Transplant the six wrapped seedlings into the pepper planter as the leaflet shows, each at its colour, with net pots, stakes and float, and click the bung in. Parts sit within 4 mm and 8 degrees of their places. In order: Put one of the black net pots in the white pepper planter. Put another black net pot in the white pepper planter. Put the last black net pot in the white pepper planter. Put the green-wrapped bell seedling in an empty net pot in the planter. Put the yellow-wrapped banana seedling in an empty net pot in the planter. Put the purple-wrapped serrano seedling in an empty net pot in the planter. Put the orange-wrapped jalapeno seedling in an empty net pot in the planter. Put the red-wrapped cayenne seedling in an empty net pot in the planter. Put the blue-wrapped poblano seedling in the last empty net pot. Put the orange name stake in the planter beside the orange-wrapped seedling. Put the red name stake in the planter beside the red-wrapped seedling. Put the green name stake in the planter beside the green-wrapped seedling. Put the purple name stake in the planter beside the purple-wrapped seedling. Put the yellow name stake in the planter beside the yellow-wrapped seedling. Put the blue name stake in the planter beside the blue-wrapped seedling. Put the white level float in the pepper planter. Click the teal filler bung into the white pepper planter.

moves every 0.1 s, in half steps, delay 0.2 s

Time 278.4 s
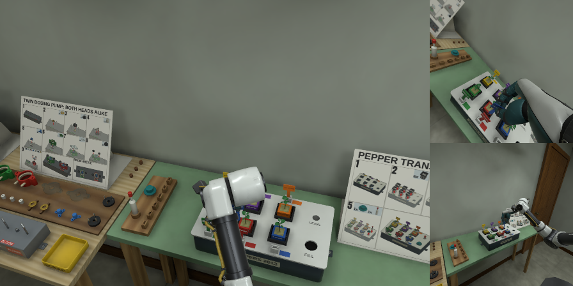C539 R505687413497600506504494600000t515541624i523553625m507554625r490542556l478542551e504685320

hold
hold
hold
hold
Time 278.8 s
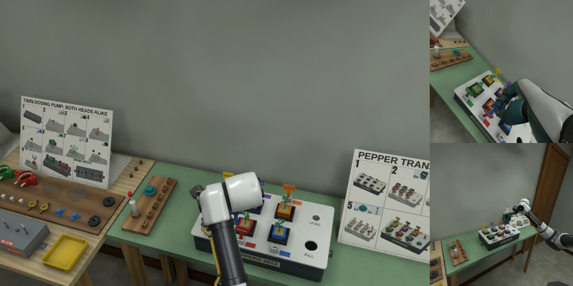C539 R505687412497600505505495600000t515541624i523553625m507554625r490542556l478542551e503685319

hold
hold
hold
hold
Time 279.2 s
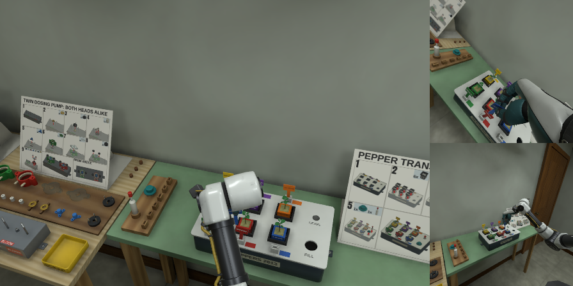C539 R505687412497600505505495600000t515541624i523553625m507554625r490542556l478542551e503685319

R517498497500506500500
R536498493500514500500
R560502489500522500500
R574506486500528500500
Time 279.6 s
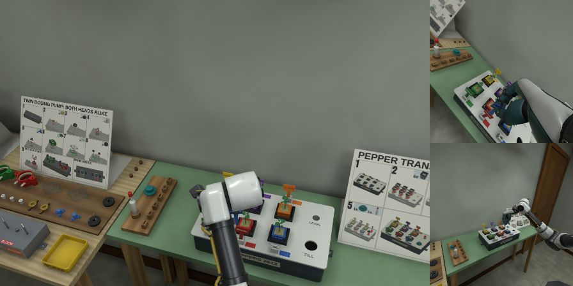C539 R507687412497600505507495600000t515541624i523553625m507554625r490542556l478542551e505684317

R584518486500532500500
R584532486499534502500
R570546488499530502500
R549552491500522500500
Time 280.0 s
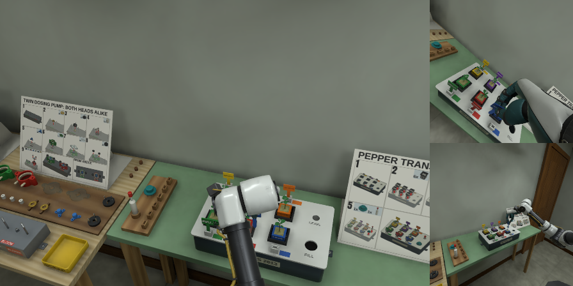C539 R521690409498600505525495597000t515541624i523553625m507554625r490542556l478542551e511679311

R525550495501514498500
R509540497501510498500
R501526498
R498514499
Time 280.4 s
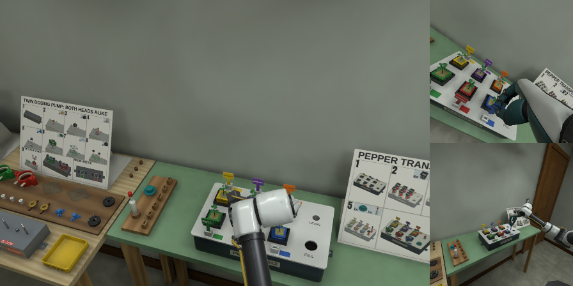C539 R530699408498600505538496593000t515541624i523553625m507554625r490542556l478542551e511680308

hold
hold
hold
hold
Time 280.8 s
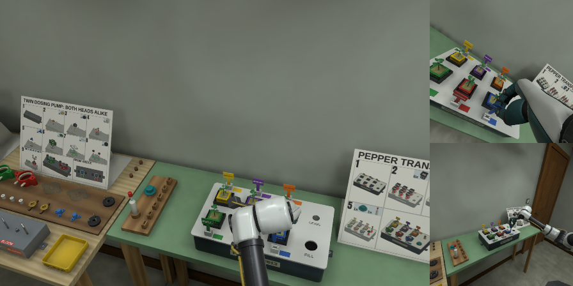C539 R531703408498600506540496591000t515541624i523553625m507554625r490542556l478542551e510682307

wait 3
R498500499
R501504496499500502500
R502506494
R504506493499502502500
R501508496
R499510497
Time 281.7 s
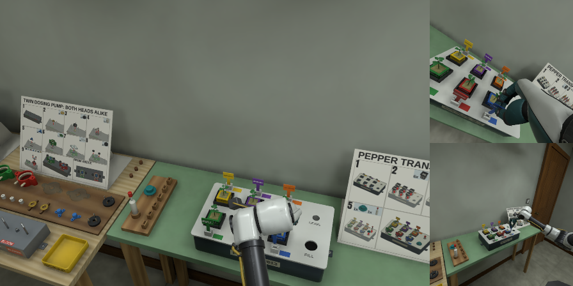C539 R531704407497600505540496592000t515541624i523553625m507554625r490542556l478542551e510682306

R497510498
R497510498
R497510501
R497510501
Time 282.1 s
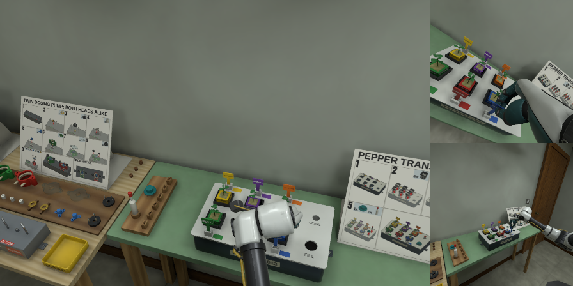C539 R532707407497600505541497591000t515541624i523553625m507554625r490542556l478542551e510683306

R498508499
R498508499
R498508499i499494498r500501499
R497508501t501506498i500497499m499497499
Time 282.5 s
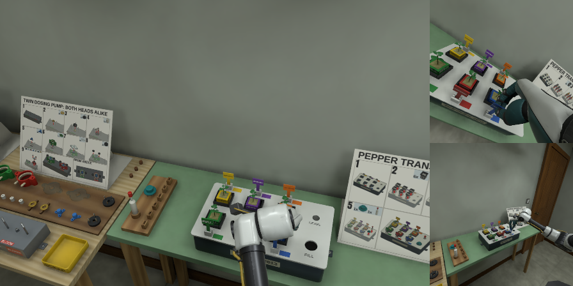C539 R532709407497600505541497591000t515541624i523553625m507554625r490542556l478542551e509684306

R497504498t500499500i500501500m500501500r500499500
R497502498t500498500i500502500m500502500r500499500
Rt500496500i500504500m501504500
Rt500493500i501509500m500507500r500499502l500499502
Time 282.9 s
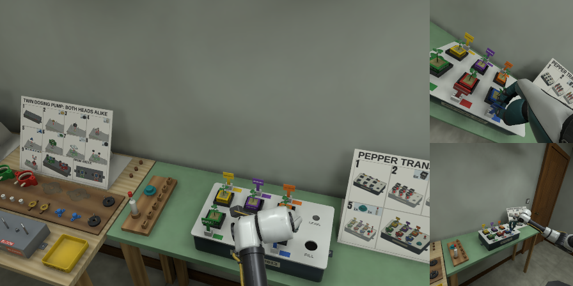C539 R532711407497600505541497591000t515539624i524554625m507555625r490542556l478542551e509685305

Rt500493500i500507500r500499506l500499503
R497496501r500499506
Rr500499503l501499505
Rr500500502
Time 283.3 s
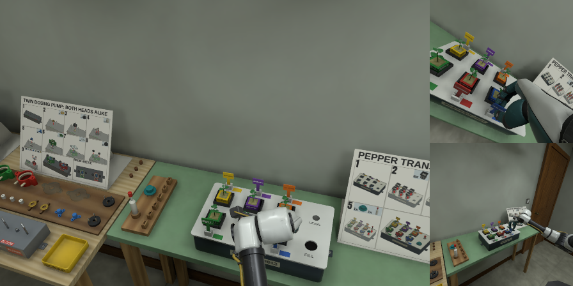C539 R532711407497600505541497591014t515532624i524562625m507561625r490541560l478541553e508685305

R498492499r500500502l500500503
R496472499500498500500r500501503l500500502
R485454505500496500500r500500502
R454454520500490500500r500500502
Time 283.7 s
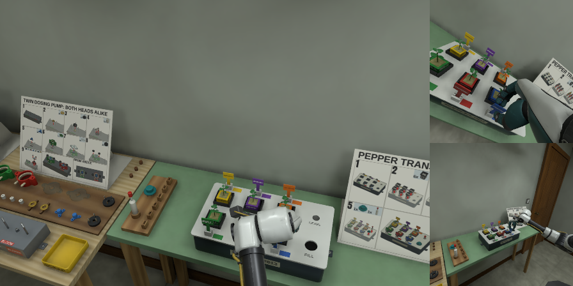C539 R532711407497600505541497591016t515531624i524562625m507562625r490541563l478540558e509684306

R421468537500484500500
R393482550498478499500l501499501
R386488554499474497500t500494500i500506500m500506500
R382492556499474497500
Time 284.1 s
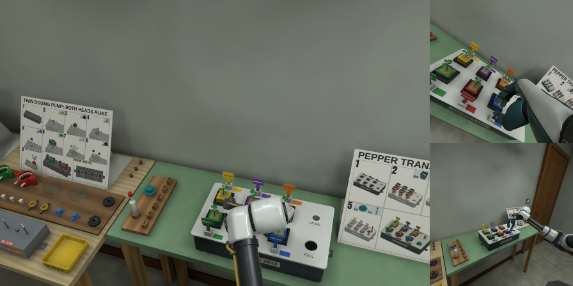C539 R522704411496600505534497594016t515531624i524562625m507562625r490541566l478540559e501689315

R383494555498474499500
R384494553498474499500
R382494552498474499500
R384496553499474497500
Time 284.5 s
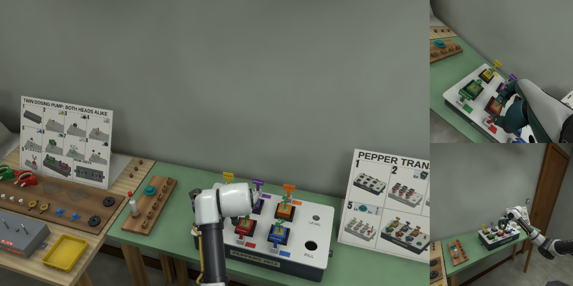C539 R503703421497600504519497598027t515526624i524568625m507568625r490541566l479539560e486695327

R384496553499476497500
R384496553499474497500
R382496552498474499500
R385496551499474497500
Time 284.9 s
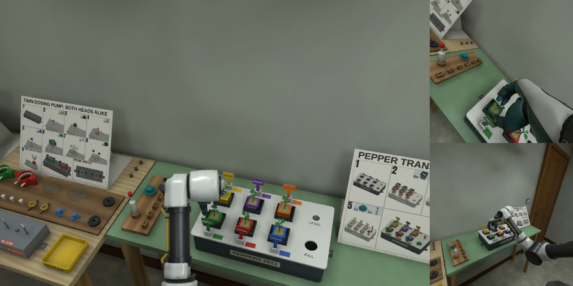C539 R478703433498600502500498600028t515525624i524568625m507568625r490541566l479539560e461695343

R385498551501476498500
R381498553501476498500
R382500552500476500500
R381500553500474500500
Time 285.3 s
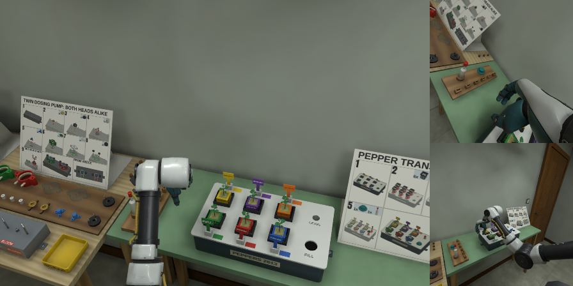C539 R456703443499600501483499599028t515525624i524568625m507568625r490541566l479539560e444690351

R388502551499476497500
R395502546501478498500
R411504537501480498500
R431506529500484500500
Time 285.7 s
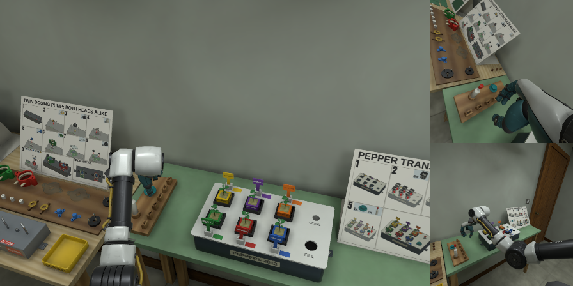C539 R434704454500600500467500594028t515525624i524568625m507568625r490541566l479539560e433680358

R451506520500490500500
R471506512502494501500
R482504505
hold
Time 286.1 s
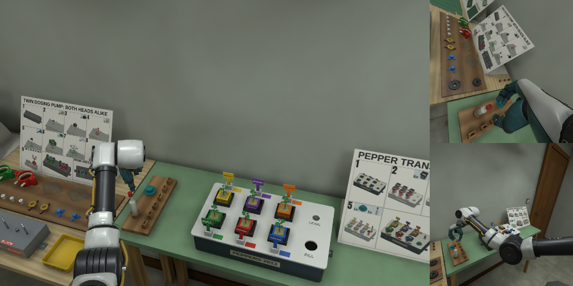C539 R422705459500600499458501591028t515525624i524568625m507568625r490541566l479539560e429673361

R494496498
R497496498501500498500
hold
hold
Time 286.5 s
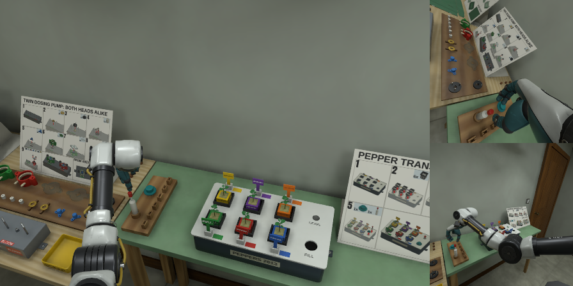C539 R420706460499600500457500590028t515525624i524568625m507568625r490541566l479539560e428673361

R499498497
R501510496
R499524494
R499534494
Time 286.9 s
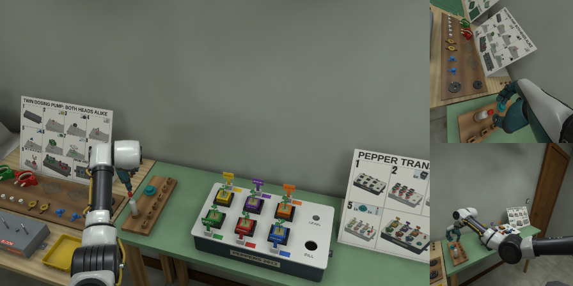C539 R420706460500600500457500590028t515525624i524568625m507568625r490541566l479539560e428673361

R498536496
R498530496
R498522496
R499510497
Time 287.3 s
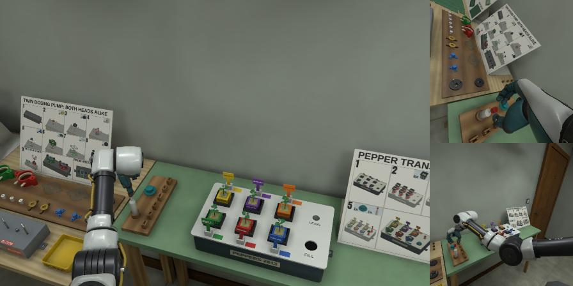C539 R420713460500600500457500590028t515525624i524568625m507568625r490541566l479539560e429675360

R499506497
hold
R497500498
hold
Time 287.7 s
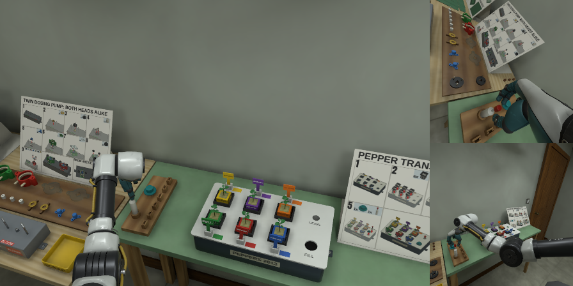C539 R421716459500600500457500590028t515525624i524568625m507568625r490541566l479539560e429676360

Rt500504500i500495500m499496500
hold
Rt500504500i500495500m500496500
Rt500503500i500495500m500496500
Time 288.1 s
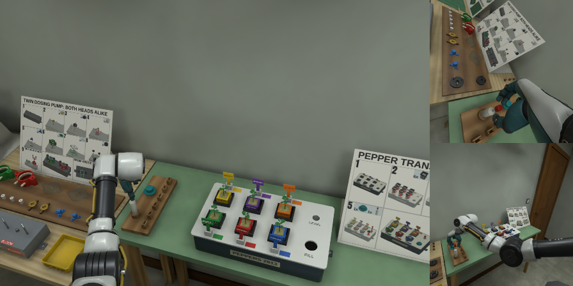C539 R420717459500600500457500590024t515527624i524566626m506566625r490541566l479539560e429676360

Rt500503500i500495500m500496500
Rt500503500i500494500m500496500
Rt500503500i500494500m500496500
Rt500503500i500494499m500496500
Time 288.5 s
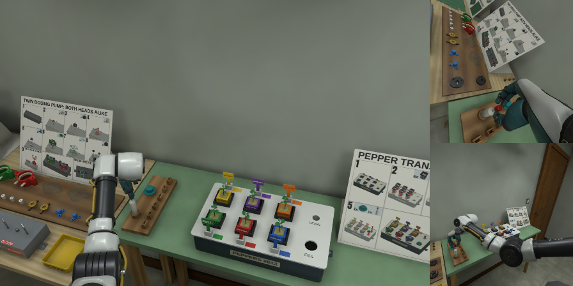C539 R420717459500600500457500590014t515531624i524560626m506561625r490541566l479539560e429676360

Rt500504500i500494499m500496500
Rt500499500i499499499m500495500
Ri499500500m500495500
Rm500498500
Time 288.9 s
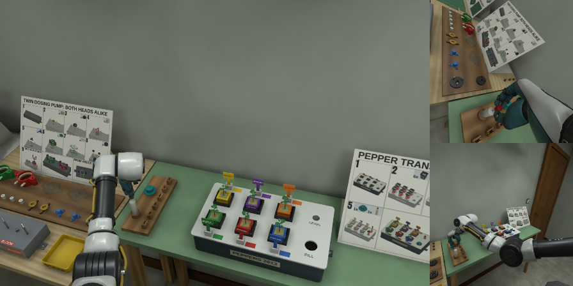C539 R420716459500600500457500590008t515533625i525555626m506556625r490541566l479539560e429676360

Rt501508498i499497499m500500499l500500499
Rt501514497i499494498m500499498r500500497l500500497
Rt501512497
R498494496i499494498m500496498l501500497
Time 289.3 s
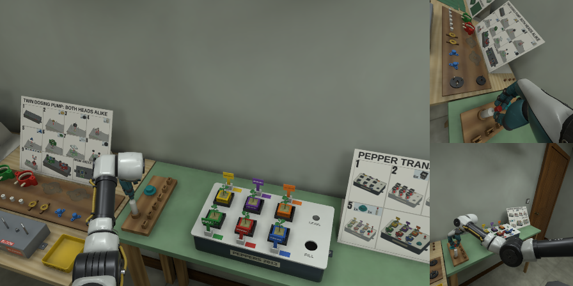C539 R420716459500600500457500590007t515533624i524555625m506555625r490541566l479539559e429676360

R498484496i498493498r499500497l501501497
R498470496
R498458499t501510497r500500497l500500498
R498452499r500501497l500500498
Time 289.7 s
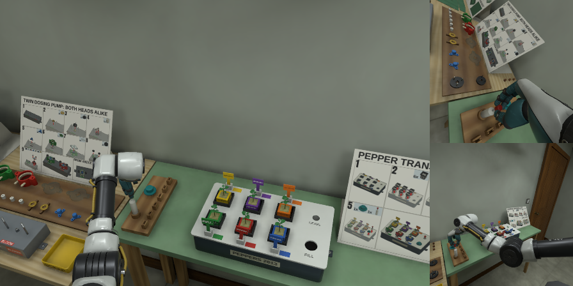C539 R420715459500600500457500590006t515534624i524555626m507555625r490541562l479539555e429676360

R503438495l500500498
R511422490t502511497i499492497m499495498r500501497l500501498
R530408484
R550406475t502512497i498492497r500501498l500501499
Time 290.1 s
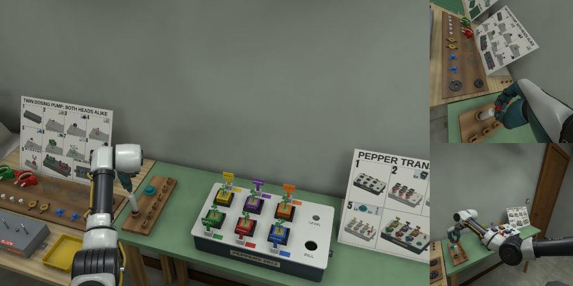C539 R421705459500600500457500590006t514534624i524555626m507555625r490541558l479540553e429673361

R572414466t502512496l500501499
R586428461t502514496i497491497r499501499
R596444456i498491496
R601456452497500501500t502513496l500501500
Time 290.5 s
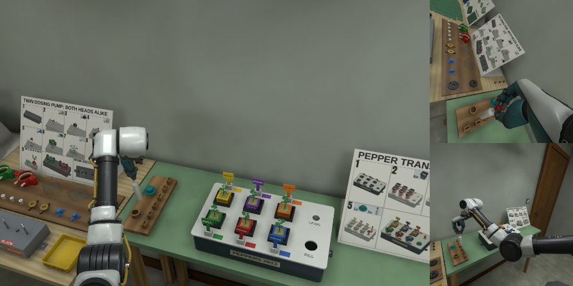C539 R432689454500600501457499590005t515535624i524555626m506554624r490542556l478541551e435674362

R604466451
R605472449
R605478449
R608484449
